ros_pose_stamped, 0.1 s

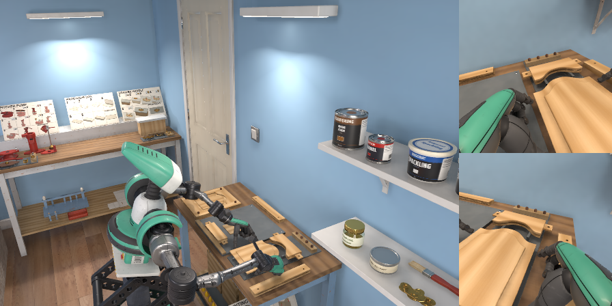R 513 -341 29, -4 49 -87, 100 7 0, 71, tips 15 -12 123, 15 106 124, 6 43 75, -10 40 66, -21 39 60. L 500 -131 32, 4 -49 -87, -100 -7 0, 72, tips 15 12 123, 15 -106 124, 6 -44 74, -10 -40 66, -22 -39 59. Base. Camera -80 -1442 1089, 33 86 -38, 93 -37 -2
right_pose: {position: {x: 0.5133, y: -0.3410, z: 0.0293}, orientation: {x: -0.660, y: -0.707, z: -0.173, w: 0.187}}
right_gripper: {position: 0.0713}
right_thumb: {thumb_x: 0.0147, thumb_y: -0.0120, thumb_z: 0.1226}
right_index: {index_x: 0.0155, index_y: 0.1055, index_z: 0.1238}
right_middle: {middle_x: 0.0060, middle_y: 0.0432, middle_z: 0.0746}
right_ring: {ring_x: -0.0103, ring_y: 0.0399, ring_z: 0.0659}
right_little: {little_x: -0.0213, little_y: 0.0391, little_z: 0.0596}
left_pose: {position: {x: 0.4999, y: -0.1312, z: 0.0316}, orientation: {x: 0.709, y: -0.657, z: 0.187, w: 0.174}}
left_gripper: {position: 0.0720}
left_thumb: {thumb_x: 0.0153, thumb_y: 0.0122, thumb_z: 0.1229}
left_index: {index_x: 0.0154, index_y: -0.1057, index_z: 0.1237}
left_middle: {middle_x: 0.0059, middle_y: -0.0439, middle_z: 0.0741}
left_ring: {ring_x: -0.0099, ring_y: -0.0404, ring_z: 0.0664}
left_little: {little_x: -0.0217, little_y: -0.0393, little_z: 0.0594}
base: {forward: 0.0000, left: 0.0000, turn_left: 0.000}

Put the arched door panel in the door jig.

right_pose: {position: {x: 0.5137, y: -0.3401, z: 0.0260}, orientation: {x: -0.660, y: -0.707, z: -0.173, w: 0.187}}
right_gripper: {position: 0.0708}
right_thumb: {thumb_x: 0.0157, thumb_y: -0.0119, thumb_z: 0.1226}
right_index: {index_x: 0.0154, index_y: 0.1055, index_z: 0.1240}
right_middle: {middle_x: 0.0060, middle_y: 0.0432, middle_z: 0.0745}
right_ring: {ring_x: -0.0104, ring_y: 0.0400, ring_z: 0.0658}
right_little: {little_x: -0.0212, little_y: 0.0387, little_z: 0.0594}
left_pose: {position: {x: 0.4991, y: -0.1312, z: 0.0261}, orientation: {x: 0.709, y: -0.657, z: 0.187, w: 0.174}}
left_thumb: {thumb_x: 0.0153, thumb_y: 0.0117, thumb_z: 0.1233}
left_index: {index_x: 0.0154, index_y: -0.1059, index_z: 0.1236}
left_middle: {middle_x: 0.0059, middle_y: -0.0439, middle_z: 0.0740}
left_ring: {ring_x: -0.0099, ring_y: -0.0405, ring_z: 0.0664}
left_little: {little_x: -0.0215, little_y: -0.0394, little_z: 0.0593}
